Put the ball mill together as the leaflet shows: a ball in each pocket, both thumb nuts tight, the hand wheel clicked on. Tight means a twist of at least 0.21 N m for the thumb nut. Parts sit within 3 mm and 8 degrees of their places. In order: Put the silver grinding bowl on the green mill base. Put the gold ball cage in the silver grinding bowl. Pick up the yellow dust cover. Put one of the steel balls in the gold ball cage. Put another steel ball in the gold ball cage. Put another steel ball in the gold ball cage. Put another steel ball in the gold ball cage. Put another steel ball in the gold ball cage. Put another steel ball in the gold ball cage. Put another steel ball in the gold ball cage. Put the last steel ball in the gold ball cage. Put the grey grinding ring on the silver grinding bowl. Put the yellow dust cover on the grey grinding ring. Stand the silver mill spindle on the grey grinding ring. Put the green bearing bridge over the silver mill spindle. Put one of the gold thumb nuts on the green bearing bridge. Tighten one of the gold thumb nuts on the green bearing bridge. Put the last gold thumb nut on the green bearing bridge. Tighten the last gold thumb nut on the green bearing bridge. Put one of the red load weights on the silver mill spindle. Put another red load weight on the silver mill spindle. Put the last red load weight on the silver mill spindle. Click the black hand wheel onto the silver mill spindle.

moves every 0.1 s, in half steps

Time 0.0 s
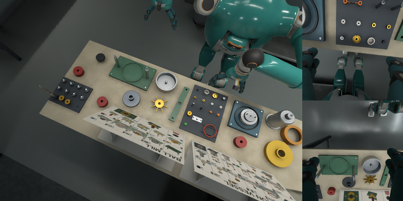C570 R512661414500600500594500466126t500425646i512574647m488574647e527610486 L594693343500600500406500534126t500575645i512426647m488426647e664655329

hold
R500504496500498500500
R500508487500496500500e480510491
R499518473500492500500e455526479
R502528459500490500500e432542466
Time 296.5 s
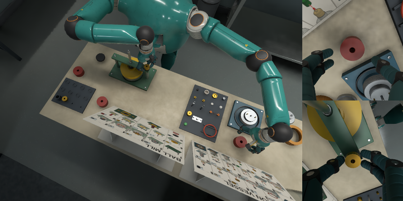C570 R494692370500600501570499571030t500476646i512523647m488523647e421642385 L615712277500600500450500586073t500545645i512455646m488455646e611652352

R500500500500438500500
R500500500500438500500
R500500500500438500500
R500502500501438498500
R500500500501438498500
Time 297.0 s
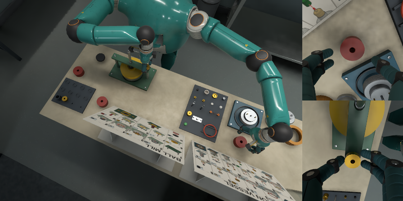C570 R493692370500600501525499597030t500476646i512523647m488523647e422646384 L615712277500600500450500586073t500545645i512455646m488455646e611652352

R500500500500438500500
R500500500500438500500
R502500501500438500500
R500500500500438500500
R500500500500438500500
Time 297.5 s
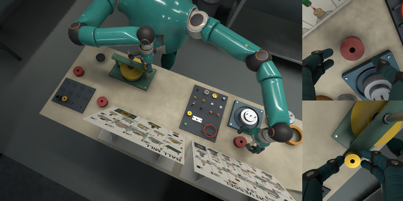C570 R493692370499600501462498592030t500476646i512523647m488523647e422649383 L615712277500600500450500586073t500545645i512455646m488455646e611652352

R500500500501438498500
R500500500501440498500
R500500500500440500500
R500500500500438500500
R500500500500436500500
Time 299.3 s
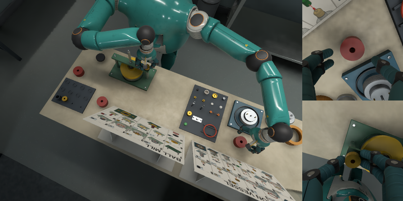C570 R493692369499600501400499503026t500478646i512521647m488521647e424654382 L615712277500600500450500586073t500545645i512455646m488455646e611652352

Rt500506500i500494500m500495500
Rt500501499i500494500m500495500
Ri500499500m500498500
Rt500506498i500497499m500497499
Rt500510497i500495498m500495498
hold
Ri500495498
R497500501t500509497
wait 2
R500500500
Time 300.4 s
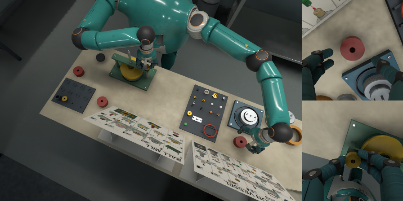C570 R493692369499600501400499503020t500480646i512518647m488518647e424654382 L615712277500600500450500586073t500545645i512455646m488455646e611652352

hold
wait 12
R498500499500518500500
R498500499500550500500
R498500499500572500500
R500500500499578502500
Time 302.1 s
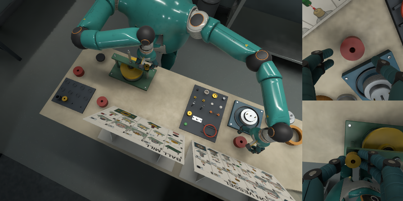C570 R493692369500600502406499534020t500480646i512518647m488518647e423653382 L615712277500600500450500586073t500545645i512455646m488455646e611652352

R500500500499580502500
R500500500500580500500
R500500500500580500500
R500500500499580502500
R500500500499580502500
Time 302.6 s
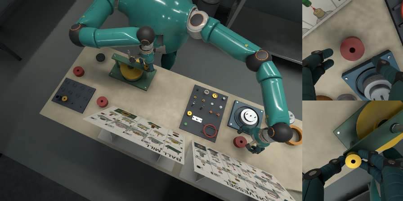C570 R493692369499600501454498589020t500480646i512518647m488518647e423649383 L615712277500600500450500586073t500545645i512455646m488455646e611652352

R500500500500580500500
R500500500500580500500
R500500500499580502500
R500500500499580502500
R500500500500580500500
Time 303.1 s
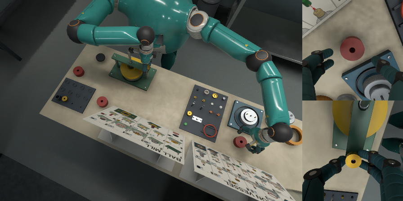C570 R493692370499600501527499596020t500481646i512518647m488518647e422645384 L615712277500600500450500586073t500545645i512455646m488455646e611652352

R500500500500580500500
R500500500500580500500
R500500500499580502500
R500500500499580502500
R500500500499580502500
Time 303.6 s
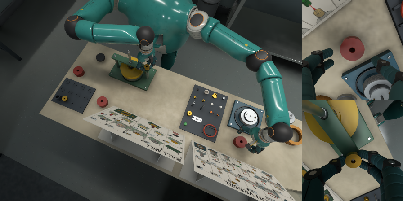C570 R494692370500600501585500553020t500481646i512518647m488518647e421641385 L615712277500600500450500586073t500545645i512455646m488455646e611652352

R500500500500580500500
R500500500500580500500
R500500500500560500500
R500500500500528500500
hold
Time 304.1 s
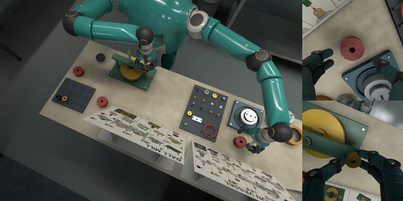C570 R494692370500600501600500499020t500481646i512518647m488518647e421637387 L615712277500600500450500586073t500545645i512455646m488455646e611652352

hold
Rt500506498i500496499m500496499
Rt500502500i500499500m500499500
Rt500499500i500501500m500501500
Rt500498500i500502500m500502500
Rt500497500i500503500m500503500
Rt500496500i500504500m500504500
Ri500504500
Ri500502500
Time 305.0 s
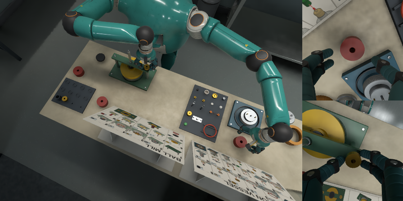C570 R494692370500600501600500499029t500476646i512522647m488522647e421637387 L615712277500600500450500586073t500545645i512455646m488455646e611652352

hold
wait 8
R500500500500486500500
R500500500500462500500
R500500500500444500500
R500500500501438498500
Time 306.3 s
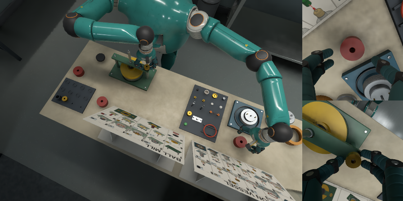C570 R494692370500600501597500523031t500475646i512524647m488523647e421639386 L615712277500600500450500586073t500545645i512455646m488455646e611652352

R503500499501438498500
R502500501500438500500
R500500500500438500500
R500500500500438500500
R500502500500438500500
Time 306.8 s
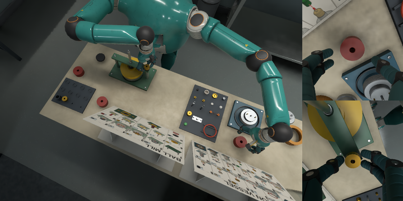C570 R494692370500600502569499572031t500475646i512524647m488523647e421643385 L615712277500600500450500586073t500545645i512455646m488455646e611652352

R501500498500438500500
R500500500501438498500
R500500500501440498500
R500500500500438500500
R500500500500438500500
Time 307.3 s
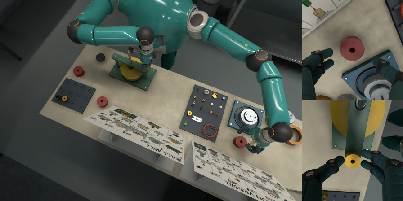C570 R493692370500600502518498598031t500475646i512524647m488523647e422646384 L615712277500600500450500586073t500545645i512455646m488455646e611652352

R500500500500438500500
R500500500500438500500
R500500500501438498500
R500500500501438498500
R500500500500438500500
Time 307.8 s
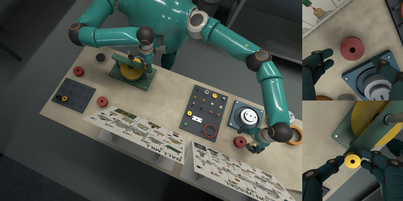C570 R493692370500600502461498592031t500475646i512524647m488523647e422649383 L615712277500600500450500586073t500545645i512455646m488455646e611652352

R500500500500438500500
R500500500500438500500
R500500500500438500500
R502500501501438498500
R502502501501438498500
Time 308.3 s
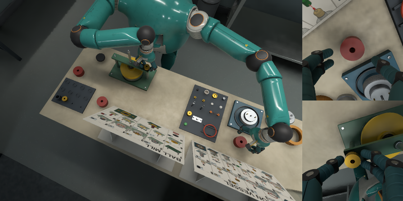C570 R493692369499600502417498555031t500475646i512524647m488523647e423652382 L615712277500600500450500586073t500545645i512455646m488455646e611652352

R500502500500438500500
R498500499500438500500
R500498500501438498500
R500500500501452498500
R500500500500476500500
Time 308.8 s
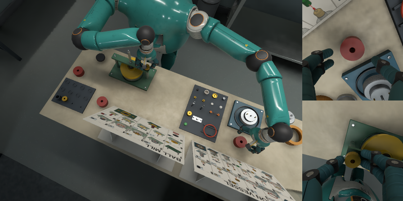C570 R493692369499600501400499504031t500475646i512524647m488523647e424655382 L615712277500600500450500586073t500545645i512455646m488455646e611652352

hold
hold
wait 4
Rt500507500i500494500m500494500
hold
Rt500507500i500494500
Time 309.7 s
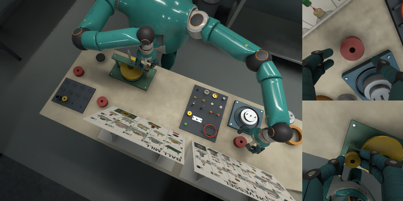C570 R493692369499600501400499502024t500479646i512520647m488520647e424655382 L615712277500600500450500586073t500545645i512455646m488455646e611652352

Rt500501499i500494500m500494500
Rt500504498i500498499m500498499
Rt500507497i500496498m500496498
Rt500511497i500494498m500495498
Ri500494498
hold
R497500501
hold
hold
R500500500
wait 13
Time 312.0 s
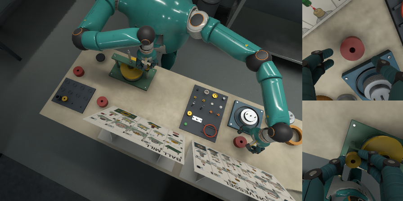C570 R493692369499600501400499502020t500480646i512518647m488517647e424655382 L615712277500600500450500586073t500545645i512455646m488455646e611652352

R500500500500516500500
R498500499500546500500
R498500499499568502500
R500500500499574502500
R500500500500576500500
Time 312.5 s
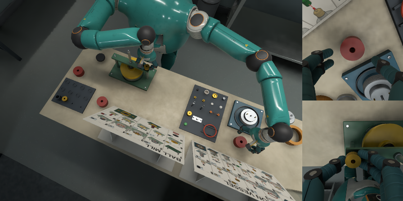C570 R493692369499600501410498543020t500480646i512518647m488518647e424653382 L615712277500600500450500586073t500545645i512455646m488455646e611652352

R498500499500574500500
R498500499499574502500
R500500500499574502500
R500500500499576502500
R500500500500576500500
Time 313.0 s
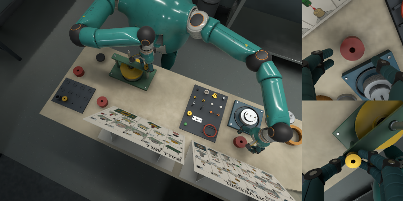C570 R493692370499600501459498591020t500480646i512518647m488518647e423649383 L615712277500600500450500586073t500545645i512455646m488455646e611652352

R500500500500576500500
R498500499500574500500
R500500500499574502500
R500500500499576502500
R500500500500576500500
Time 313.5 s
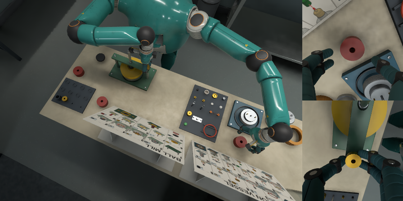C570 R493692370499600501528499596020t500481646i512518647m488518647e422646384 L615712277500600500450500586073t500545645i512455646m488455646e611652352

R500500500500558500500
R500500500500528500500
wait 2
Rt500506498i500495499m500496499
Rt500502499i500498499m500498499
Rt500499500i500501500m500501500
Rt500498500i500502500m500502500
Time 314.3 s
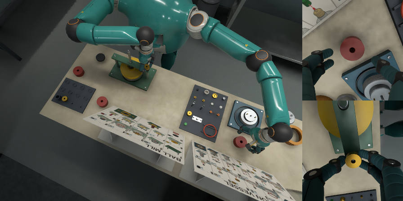C570 R493692370500600502551499586023t500479646i512519647m488519647e422644384 L615712277500600500450500586073t500545645i512455646m488455646e611652352

Rt500497500i500503500m500504500
Rt500496500i500504500m500505500
Ri500504500
Ri500502500m500502500
Rt500500499
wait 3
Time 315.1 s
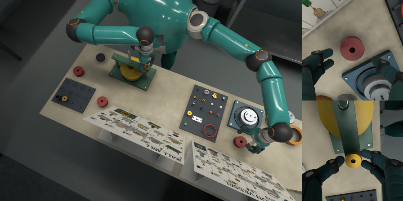C570 R493692370500600502551499586031t500476645i512524647m488524647e422644384 L615712277500600500450500586073t500545645i512455646m488455646e611652352

hold
hold
hold
hold
hold
Rt500505500i500494499m500494499
hold
Rt500505500i500494500m500495500
Rt500500501i500499500m500496500
Rt500501500i500499500m500499500
Rt500505498i500496498m500498499
Rt500507497i500495498m500497498
Rt500505498i500496499m500498499
Rt500505499i500496499m500497499
hold
hold
hold
Rt500505498i500495499m500496499
Rt500506498
hold
hold
hold
hold
hold
hold
Ri500495498
Rt500507498
hold
Rm500495499
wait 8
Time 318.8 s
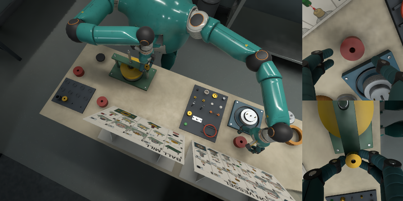C570 R493692370500600502551499586021t500481646i512519646m488518646e422645384 L615712277500600500450500586073t500545645i512455646m488455646e611652352

R500500500500508500500
R500500500500520500500
R500500500499528502500
R500500500499530502500
R500500500500530500500
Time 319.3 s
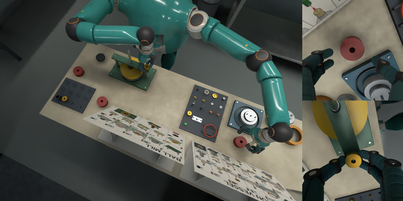C570 R493692370499600501564499577021t500481646i512519646m488518646e422643384 L615712277500600500450500586073t500545645i512455646m488455646e611652352

R500500500500532500500
R500500500500532500500
R501500498500532500500
R501500498500532500500
R500500500500530500500
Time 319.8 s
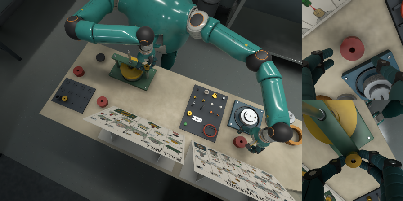C570 R494692370500600501585499553021t500481646i512519646m488518646e421642385 L615712277500600500450500586073t500545645i512455646m488455646e611652352

R500500500500530500500
R501500498499530502500
R501500498499524502500
R501500498500512500500
hold
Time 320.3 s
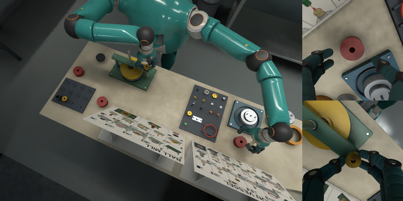C570 R494692370499600501594500533021t500481646i512519646m488518646e421640385 L615712277500600500450500586073t500545645i512455646m488455646e611652352

hold
R500500500t500503499i500497499m500498499
Rt500499500i500499500m500499500
Rt500498500i500502500m500502500
Rt500497500i500503500m500503500
Rt500497500i500504500m500504500
hold
Rt500498500i500501500
Rm500501500
Rm500501500
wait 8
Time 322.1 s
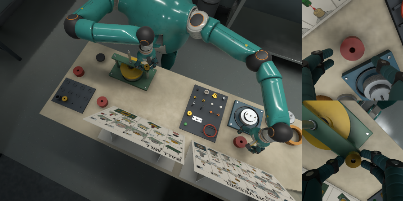C570 R494692370500600501594500533030t500475646i512523647m488523647e421640385 L615712277500600500450500586073t500545645i512455646m488455646e611652352

R500500500500486500500
R500500500500462500500
R500500500500444500500
R502500501501438498500
R502500501501438498500
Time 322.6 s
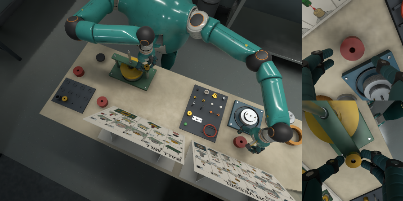C570 R494692370500600501577499564031t500475646i512523647m488523647e421642385 L615712277500600500450500586073t500545645i512455646m488455646e611652352

R500500500500438500500
R500500500500438500500
R500500500501438498500
R500502500501438498500
R500500500500438500500
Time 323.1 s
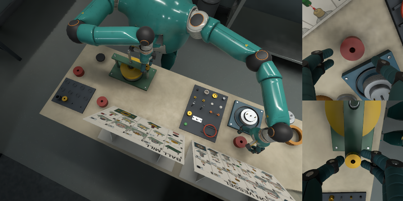C570 R493692370500600502529498596031t500475646i512523647m488523647e422646384 L615712277500600500450500586073t500545645i512455646m488455646e611652352

R500500500500438500500
R500500500501438498500
R500500500501438498500
R500500500500438500500
R502500501500438500500
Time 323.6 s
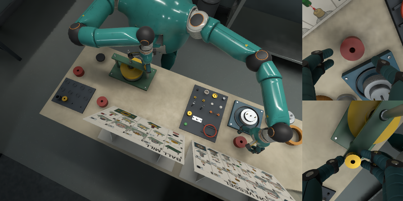C570 R493692370500600502472498596031t500475646i512523647m488523647e422649383 L615712277500600500450500586073t500545645i512455646m488455646e611652352

R502500501501438498500
R500500500501438498500
R498500499501438498500
R500500500501438498500
R500500500500438500500
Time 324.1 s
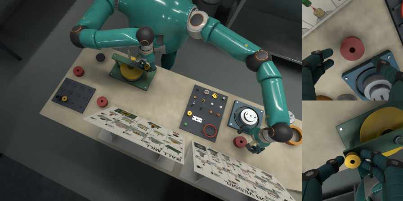C570 R493692369500600502428498569031t500475646i512523647m488523647e423652382 L615712277500600500450500586073t500545645i512455646m488455646e611652352

R500500500498438499500
R500500500499438497500
R500500500501438498500
R500500500500438500500
R500500500500438500500
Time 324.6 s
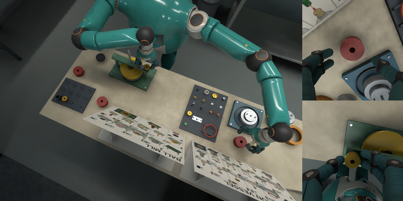C570 R493692369500600502402499518031t500475646i512523647m488523647e423655382 L615712277500600500450500586073t500545645i512455646m488455646e611652352

R500500500501438498500
R500500500501438498500
R500502500500452500500
R500500500500476500500
R500500500
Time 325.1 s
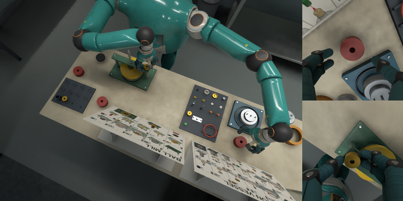C570 R493692369500600502406500467031t500475646i512523647m488523647e424657381 L615712277500600500450500586073t500545645i512455646m488455646e611652352

hold
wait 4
Rt500506500i500495500m500495500
hold
Rt500506500i500495500m500495500
Rt500500499i500495500m500495500
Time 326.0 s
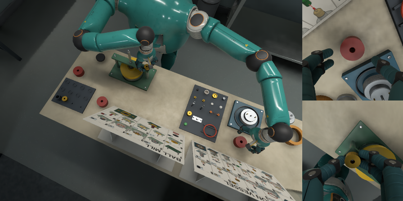C570 R493692369500600502406500467023t500479646i512519647m488518647e424657381 L615712277500600500450500586073t500545645i512455646m488455646e611652352

Ri500499500m500495500
Rt500504499i500499500m500499500
Rt500509498i500497499m500498499
Ri500496498m500497498
Rm500497499
Rm500497499
hold
Rt500508498
Ri500495499m500496499
R500500500t500509497
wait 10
R500500500
hold
hold
R500500500500518500500
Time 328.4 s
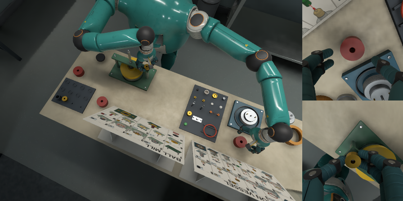C570 R494692369500600502406500467021t500480646i512518647m488517647e424657381 L615712277500600500450500586073t500545645i512455646m488455646e611652352

R501500498499550502500
R501500498499572502500
R499500497500580500500
R498500499500580500500
R500500500499580502500
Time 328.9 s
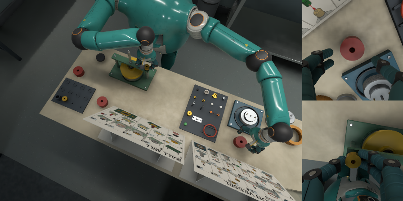C570 R493692369500600502404499527021t500480646i512518647m488518647e423654382 L615712277500600500450500586073t500545645i512455646m488455646e611652352

R498500499499580502500
R498500499499582502500
R499500497499582502500
R500500500500580500500m500493497
R502500501500580500500
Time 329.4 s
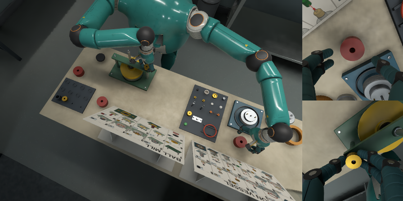C570 R493692369500600502442499581020t500481645i512517647m488520647e423651383 L615712277500600500450500586073t500545645i512455646m488455646e611652352

R502500501499580502500
R502498501499582502500
R502498501500582500500
R504498502500580500500t500507498i500499500
R504498500500568500500
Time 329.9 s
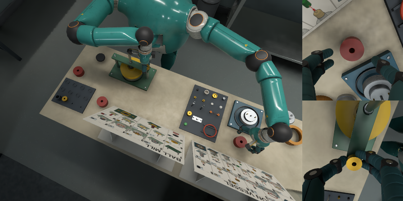C570 R492692370499600502520499598018t500482645i512513646m488521647e421647384 L615712277500600500450500586073t500545645i512455646m488455646e611652352

R503498499500550500500
R499500497500534500500
R498500499498528499500
R498500499500528500500
R499500497500526500500
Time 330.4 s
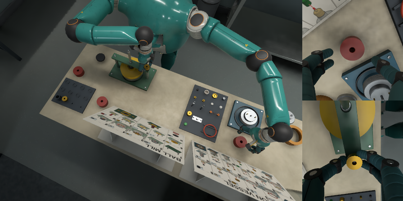C570 R492692370500600501550499587020t500482646i512516647m488522647e421645384 L615712277500600500450500586073t500545645i512455646m488455646e611652352

R500500500499526502500
R500500500499528502500
R501500498500528500500
R501500498500490500500
hold
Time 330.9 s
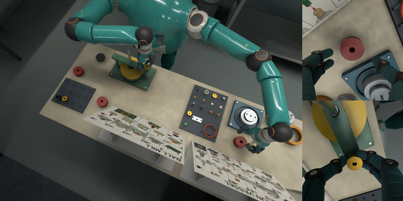C570 R492692370499600501564499577019t500483645i512515646m488522647e421644385 L615712277500600500450500586073t500545645i512455646m488455646e611652352

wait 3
R500500500500500500500t500502499m500495499
Rt500501500m500499500
Rt500499500i500502500m500502500
Rt500497500i500503500m500503500
Rt500496500i500505500m500504500
